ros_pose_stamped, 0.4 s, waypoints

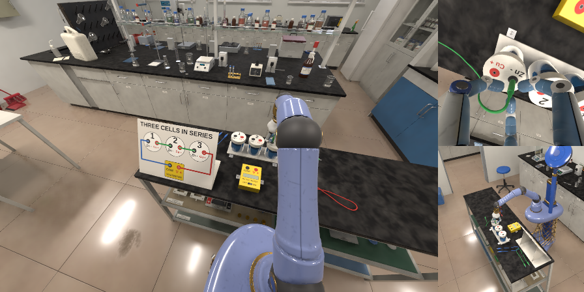R 652 30 138, 15 -9 -98, 15 99 -6, 26, tips 0 -21 133, 18 11 133, -18 10 133. Base. Head 15 47. Camera 17 171 703, 66 18 -73, 26 -97 0
pose: {position: {x: 0.6525, y: 0.0300, z: 0.1381}, orientation: {x: 0.072, y: 0.994, z: -0.037, w: 0.079}}
gripper: {position: 0.0259}
thumb: {thumb_x: 0.0000, thumb_y: -0.0212, thumb_z: 0.1330}
index: {index_x: 0.0182, index_y: 0.0105, index_z: 0.1328}
middle: {middle_x: -0.0181, middle_y: 0.0100, middle_z: 0.1327}
base: {forward: 0.0000, left: 0.0000, turn_left: 0.000}
head: {pan: 0.260, tilt: 0.821}

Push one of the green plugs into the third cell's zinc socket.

pose: {position: {x: 0.6546, y: 0.0290, z: 0.1390}, orientation: {x: 0.072, y: 0.993, z: -0.037, w: 0.080}}
gripper: {position: 0.0148}
thumb: {thumb_x: 0.0000, thumb_y: -0.0152, thumb_z: 0.1330}
index: {index_x: 0.0132, index_y: 0.0075, index_z: 0.1328}
middle: {middle_x: -0.0132, middle_y: 0.0080, middle_z: 0.1327}
head: {pan: 0.259, tilt: 0.821}
